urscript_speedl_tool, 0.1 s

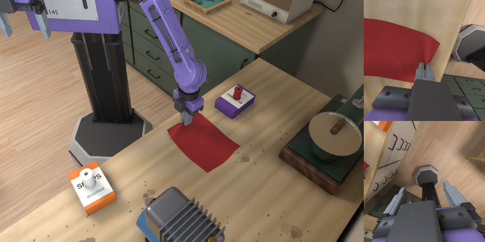R -400 441 687, 0 100 0, -100 0 2, 94. L 46 734 642, 0 100 0, -67 0 74, 5. Camera 763, 3 75 66, 100 -4 0

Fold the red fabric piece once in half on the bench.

speedl(in_tool([0.000, 0.000, 0.000, 0.00, 0.00, 0.00]), a=5) # right
rq_move(0) # right
speedl(in_tool([0.003, -0.080, -0.123, 0.00, 0.00, 0.00]), a=5) # left
rq_move(249) # left
